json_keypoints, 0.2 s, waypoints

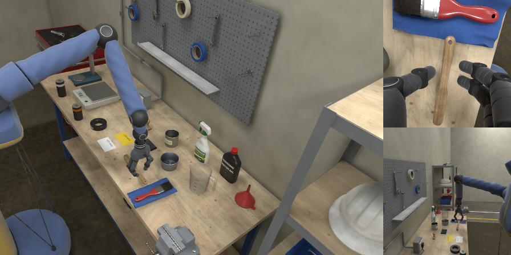R 622 -519 86, 0 -1 -100, -100 -3 0, 40, tips 0 -32 176, 15 30 178, -15 30 178. Camera 32 -1517 1298, 54 58 -61, 78 -62 10
{"arm": {"points": [622.3, -518.4, 205.9, 652.5, -518.5, 85.9, 592.5, -520.1, 85.9], "thumb": [0.0, -32.2, 176.4], "index": [15.2, 30.4, 178.0], "middle": [-15.2, 30.3, 177.7]}}

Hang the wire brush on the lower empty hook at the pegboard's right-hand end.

{"arm": {"points": [620.2, -511.5, 206.0, 650.1, -513.6, 86.0, 590.4, -510.9, 85.9], "thumb": [0.0, -32.1, 175.9], "index": [15.2, 30.1, 177.6], "middle": [-15.2, 30.4, 177.6]}}
